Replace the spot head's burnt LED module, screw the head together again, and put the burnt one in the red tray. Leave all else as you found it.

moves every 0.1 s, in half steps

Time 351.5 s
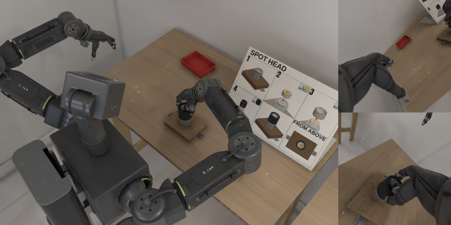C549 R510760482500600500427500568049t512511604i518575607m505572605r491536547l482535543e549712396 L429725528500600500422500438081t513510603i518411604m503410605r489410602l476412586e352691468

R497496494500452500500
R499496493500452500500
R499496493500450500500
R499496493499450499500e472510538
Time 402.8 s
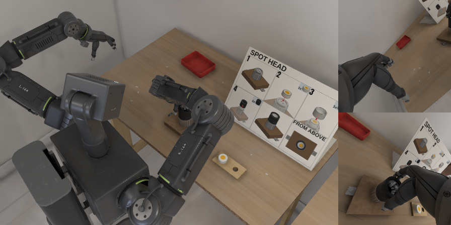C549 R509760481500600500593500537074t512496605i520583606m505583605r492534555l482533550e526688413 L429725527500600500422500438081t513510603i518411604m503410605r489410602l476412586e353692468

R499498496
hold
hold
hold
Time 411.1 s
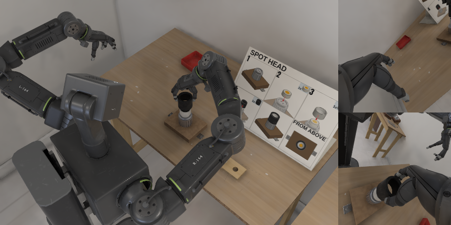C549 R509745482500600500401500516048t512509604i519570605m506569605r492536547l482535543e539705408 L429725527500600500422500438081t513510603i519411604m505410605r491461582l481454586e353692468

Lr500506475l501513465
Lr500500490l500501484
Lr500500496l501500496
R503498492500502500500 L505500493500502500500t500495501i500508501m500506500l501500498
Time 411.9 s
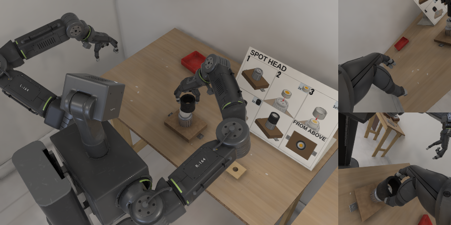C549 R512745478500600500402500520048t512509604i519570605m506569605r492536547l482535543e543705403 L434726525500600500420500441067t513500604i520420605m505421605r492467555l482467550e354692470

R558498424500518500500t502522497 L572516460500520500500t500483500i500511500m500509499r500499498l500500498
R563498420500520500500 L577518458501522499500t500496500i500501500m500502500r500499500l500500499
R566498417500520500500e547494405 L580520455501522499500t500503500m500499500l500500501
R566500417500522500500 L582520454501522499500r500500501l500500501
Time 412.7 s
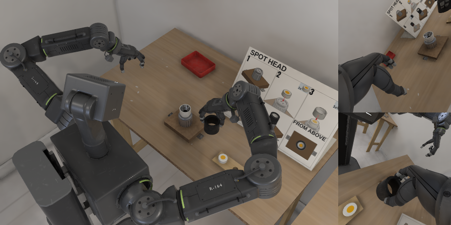C549 R534747452499600501409499542048t512508604i519570605m506569605r492536547l482535543e558704371 L460732512499600500407499462063t513498605i520423605m505422605r492466555l482467550e365699490

R555520432499518499500 L569514460500520497500e561554569
R550520439499516499500 L560512465500516497500e550504541
R549520438499516501500 L559514467500516497500
R554522431500518500500 L567516461500518500500
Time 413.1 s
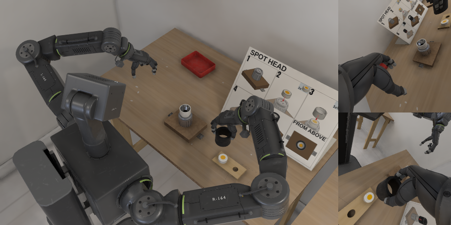C549 R543750442500600500414500551048t512508604i519570605m506569605r492536547l482535543e560706358 L471735506500600500404500472064t513499605i520423605m505422605r492466555l482467550e374701499

R561524424500520500500e500516425 L576520456500520500500
R567526422500520500500 L581524452499520499500
R567526422499520501500 L578528452500520497500
R562526423500520500500 L575530452500520497500
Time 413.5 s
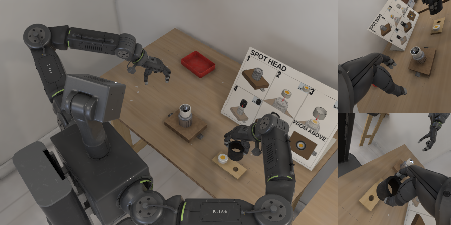C549 R553755429499600501421499561048t512508604i519570605m506569605r492536547l482535543e559709345 L483739499499600500402499483064t513499605i520423605m505422605r492466555l482467550e387685499

R561530424499520499500e488516433 L572532452500518497500
R559534428499520499500 L571534450500518497500
R558544432499520499500 L571536450499516499500e599470508
R553552436500520500500 L570538449499516499500
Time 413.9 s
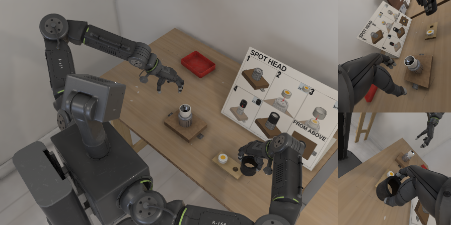C549 R564760417500600500428499570048t512508604i519570605m506569605r492536547l482535543e557713333 L496745491499600501400499493064t513499605i520423605m505422605r492466555l482467550e402677500

R547558442500518500500 L565538453499514499500e594490510
R540558451500516500500 L559534455500512497500e584504513
R531550462499512499500 L547528463500510497500
R520538474499510499500 L534520472500508497500e549518513
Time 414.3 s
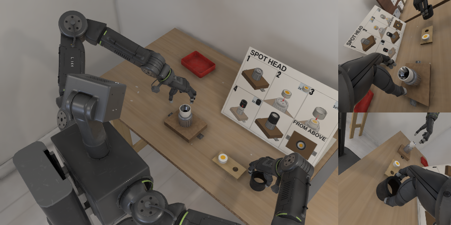C549 R571770408499600501435499576048t512508604i519570605m506569605r492536547l482535543e555716327 L506751483499600500400499500064t513499605i520423605m505422605r492466555l482467550e417676502

R512524484 L521512484
hold
hold
hold
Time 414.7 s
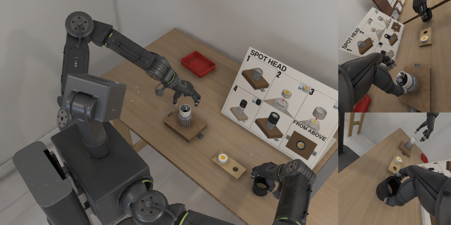C549 R573773406500600500437500578048t512508604i519570605m506569605r492536547l482535543e555717326 L509752481500600500400500502064t513499605i520423605m505422605r492466555l482467550e420678503

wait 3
R496498501 L496498498
hold
R496498501
L497498500
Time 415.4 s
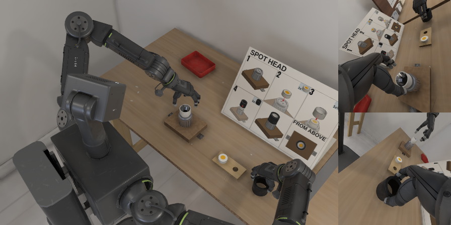C549 R573773407500600500437500578048t512508604i519570605m506569605r492536547l482535543e555717326 L509752481500600500400500502064t513499605i520423605m505422605r492466555l482467550e420678503

hold
Rt503523496i500490499m499488497
hold
L497502500
L497506500
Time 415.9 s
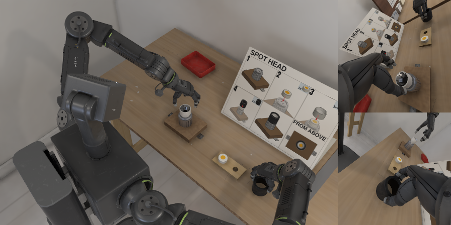C549 R573773407500600500437500578048t514509604i520570605m505569605r492536547l482535543e555717326 L509752481500600500400500502064t513499605i520423605m505422605r492466555l482467550e420678503

L497512500
Rt500522497 L497518500
L497524500
L497528500
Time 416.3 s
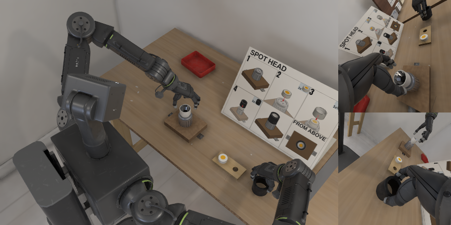C549 R573773407500600500437500578048t513508605i520570605m505568605r492536547l482535543e555717326 L509755481500600500400500502064t513499605i520423605m505422605r492466555l482467550e421678503

L497528500
L497526500
L497522500
L497516500
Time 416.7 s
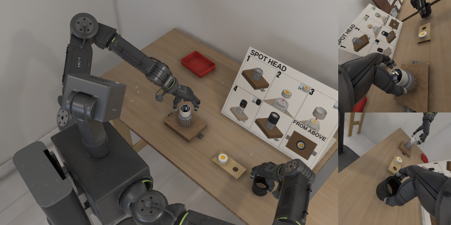C549 R573773407500600500437500578048t513508605i520570605m505568605r492536547l482535543e555717326 L509759482500600500400500502064t513499605i520423605m505422605r492466555l482467550e423680504

L497510500
hold
hold
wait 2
Lt500496500i500505500m500505500
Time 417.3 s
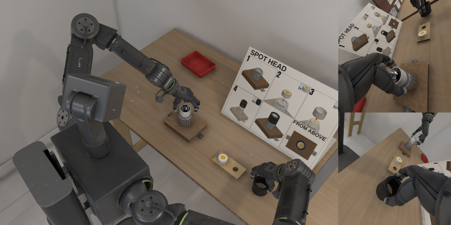C549 R573773407500600500437500578048t513508605i520570605m505568605r492536547l482535543e555717326 L509761482500600500400500502064t513499605i520423605m505422605r492466555l482467550e423681505

hold
Lt500496500i500505500m500505500
Lt500496500i500505500m500505500
Lt500496500i500505500m500505500
Rt500523496i499490500m501489498 Lt500496500i500505500m500505500
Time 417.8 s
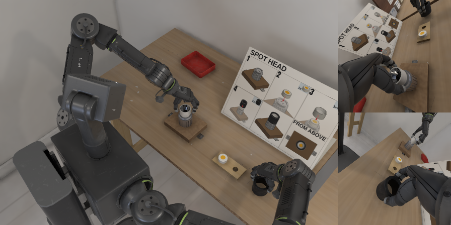C549 R573773407500600500437500578048t513508605i520570605m505568605r492536547l482535543e555717326 L509761482500600500400500502050t513493605i520430605m505430605r492466555l482467550e423681505

Lt500496500i500505500m500505500
Lt500496500i500505500m500505500
Lt500496500i500505500m500505500
Lt500496500i500505500m500505500
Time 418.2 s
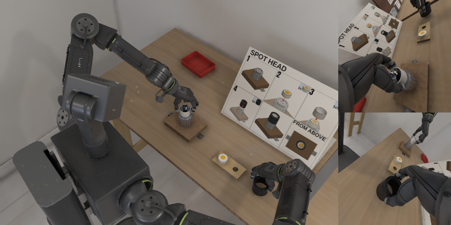C549 R573773407500600500437500578048t512509604i520570606m506569605r492536547l482535543e555717326 L509761482500600500400500502040t513489605i520437606m505436605r492466555l482467550e423681505

Lt500496500i500501500m501500500
Li500502500m500502500
Lt500492499i500504499m500504499r500500498l500500498
Lt501490498i500505499m499506498l501500498
Lr500500497
Rt503522497m499488497 Lt501489498i499507499m500507498l501499498
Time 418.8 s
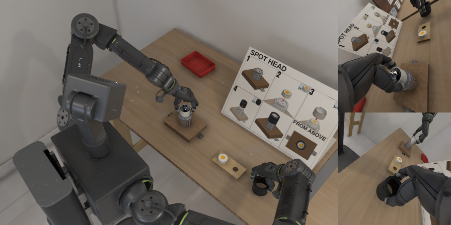C549 R573773407500600500437500578048t512509604i520570606m506569605r492536547l482535543e555717326 L509761482500600500400500502038t513487604i520437605m505437605r492466553l483467548e423681505

Lr500500498
Lt500489499r500500498l500500498
hold
Lr500500498l500500498
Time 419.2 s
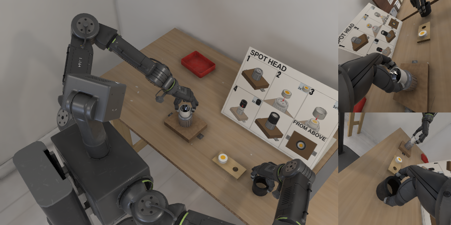C549 R573773407500600500437500578048t513508605i520570606m505569605r492536547l482535543e555717326 L509761482500600500400500502038t513487604i520438605m505437605r492466551l482467546e423681505

L497498500
L497494500
L497488500i499506499r500499498l500499498
L499480499
R497498500 L497476500
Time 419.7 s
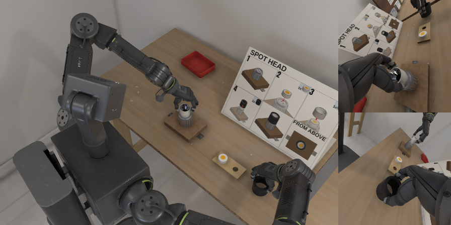C549 R573773407500600500437500578048t513508605i520570606m505569605r492536547l482535543e555717326 L509759482500600500400500502038t513487604i520438605m505437605r492465549l482466544e423680504

L496472501
L490470504m500506499r500499499l500499499
L479470513500494500500
L465474523500488500500
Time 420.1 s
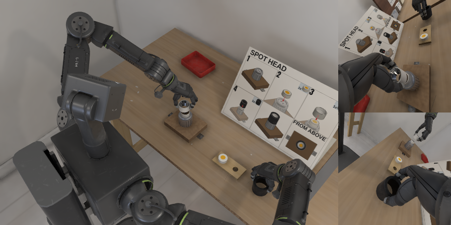C549 R573774407500600500437500578048t513508605i520570606m505569605r492536547l482535543e555717326 L508755482500600500400500502038t513487604i520438605m505437605r492464548l482465543e420678503

L446486535500482500500
Rt500522497i498489499 L429498544500478500500
L419506551500474500500
L418510552500474500500
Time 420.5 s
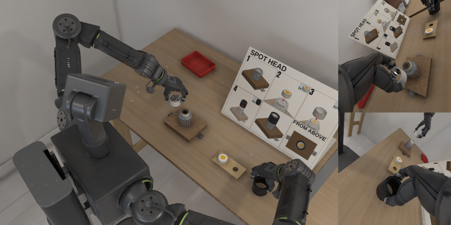C549 R573773407500600500437500578048t513508605i519570606m505569605r492536547l482535543e555717326 L499753488500600500400500492038t513487604i520438605m505437605r492464547l482465542e407681504

L416510553499472501500e402558504
L416510553500472503500
L416510556501472501500
L416510556501472501500
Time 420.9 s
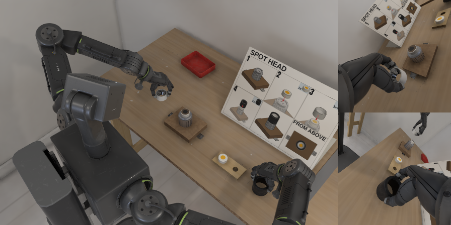C549 R573773407500600500437500578048t512508605i519570606m505569605r492536547l482535543e555717326 L484755499501600500403501474038t513487604i520438605m505437605r492464547l482465542e389692504

L418510555501474501500
L424512549501476501500e424714484
L428522545501478501500e452740473
L429534547500478503500e467704457
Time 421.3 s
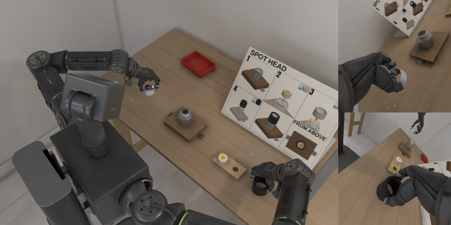C549 R572773407500600500437500578048t512508605i519570606m505569605r492536547l482535543e555717326 L473756507501600500407501462037t513487604i520438605m505437605r492464547l482465542e375724502

L425546548500478503500e466636444
L425550548500478503500e458578441
L428556545501480504500e455542444
L435558542501482504500e456518451
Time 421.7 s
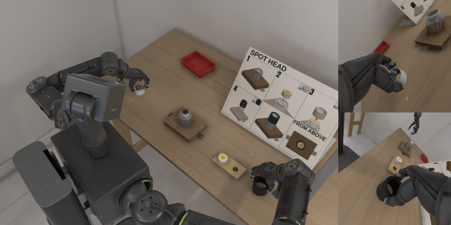C549 R573773407500600500437500578048t512508605i519570606m505569605r492536547l482535543e555717326 L461765515501600499413501450037t513487604i520438605m505437605r492464547l482465542e369744492

L451564533503486503500
L470566521e476510470
L485556510
L494544503
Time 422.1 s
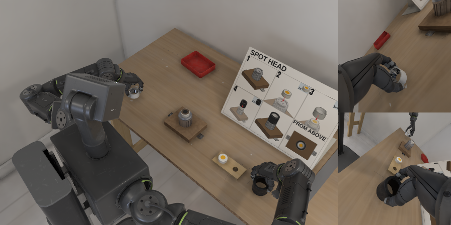C549 R573773407500600500437500578048t512508605i519570606m505569605r492536547l482535543e555717326 L455775520500600500416500445037t513487604i520438605m505437605r492464547l482465542e364746486

L497526500
hold
hold
hold
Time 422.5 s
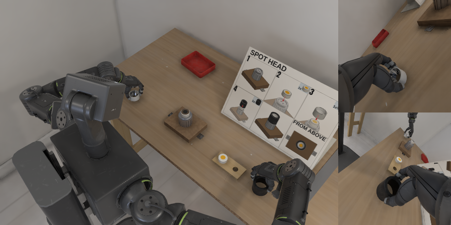C549 R573773407500600500437500578048t512508605i519570606m505569605r492536547l482535543e555717326 L454779520500600500416500445037t513487604i520438605m505437605r492464547l482465542e364747485

hold
hold
hold
L500498497
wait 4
L499500499
L499504499
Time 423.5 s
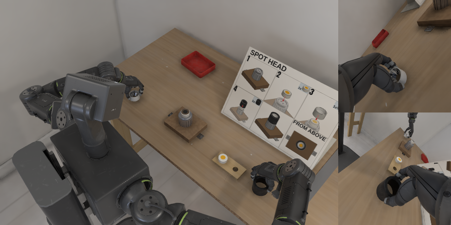C549 R573773407500600500437500578048t512508605i519570606m505569605r492536547l482535543e555717326 L455779520500600500416500445037t513487604i520438605m505437605r492464547l482465542e364746486

L499506499
L497506500
L497506500
L499506499
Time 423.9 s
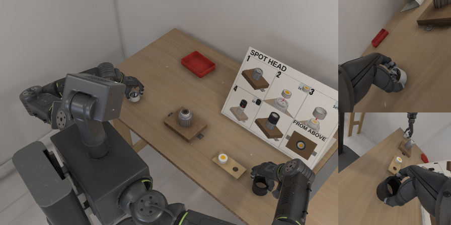C549 R573773407500600500437500578048t512508605i519570606m505569605r492536547l482535543e555717326 L454780520500600500416500445037t513487604i520438605m505437605r492464547l482465542e364747485

L499506499
L499506499
L499506499
L499506499
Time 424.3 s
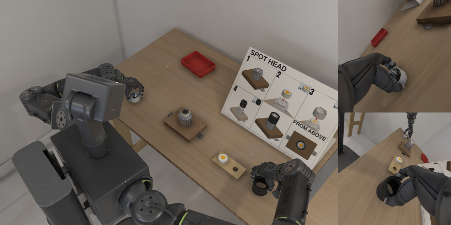C549 R573773407500600500437500578048t512508605i519570606m505569605r492536547l482535543e555717326 L454781520500600500416500445037t513487604i520438605m505437605r492464547l482465542e364747485

L499506499
L499506499
hold
hold
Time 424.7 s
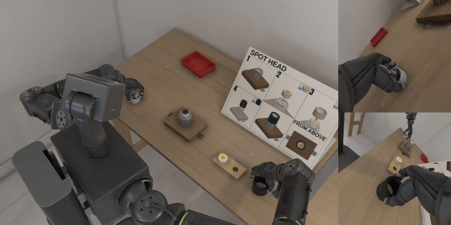C549 R573773407500600500437500578048t512508605i519570606m505569605r492536547l482535543e555717326 L455782520500600500416500445037t513487604i520438605m505437605r492464547l482465542e364747485

hold
hold
L497500500
L497502500
L499504499
L499504499
L499498499
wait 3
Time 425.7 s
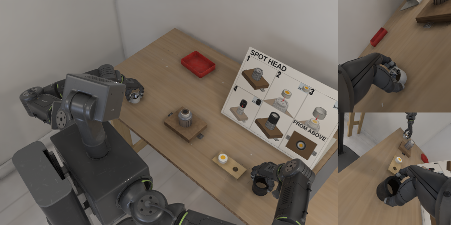C549 R573773407500600500437500578048t512508605i519570606m505569605r492536547l482535543e555717326 L454782520500600500416500445038t513488604i520438605m505437605r492464547l482465542e364747485

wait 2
Lt501492499i500503500m500504499
Lt500498500i500501500m500501500
Lt500501500i500499500m500499500
Lt500501500i500499500m500499500
Lt500502500i500498500m500498500
Lt500502500i500497500m500497500
Lt500506500i500492500m500493500r500500501l500500501
Lt500509500i500489500m500490500l500501503
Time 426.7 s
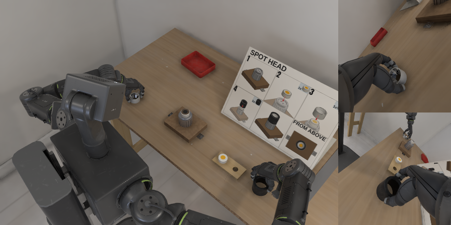C549 R573773407500600500437500578048t512508605i519570606m505569605r492536547l482535543e555717326 L454783520500600500416500445048t513492605i520432605m505431605r492464548l482465543e364747485

Lt500506500r500502505l501502505
Lr500501503l500501503
Li500498500l500501504
Lr500500502l500501503
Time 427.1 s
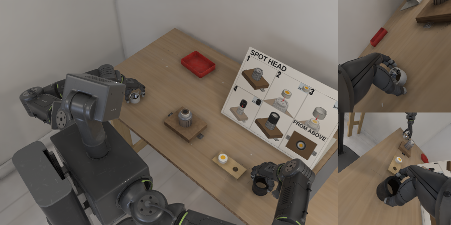C549 R573773407500600500437500578048t512508605i519570606m505569605r492536547l482535543e555717326 L454782520500600500416500445060t513497605i520425605m505425605r492465551l482466548e364747485

hold
hold
L499486499r500500502
L499470499l500500501
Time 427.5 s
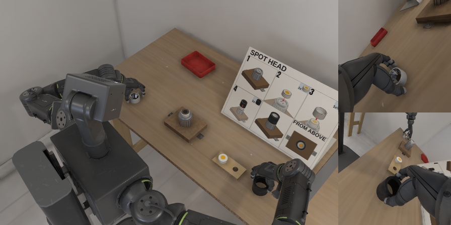C549 R573773407500600500437500578048t512508605i519570606m505569605r492536547l482535543e555717326 L454782520500600500416500445060t513497605i520425606m505425605r492466553l482467549e364747485

L502446496
L507430493500502500500r500500502
L522426480500506500500
L539430468500512500500
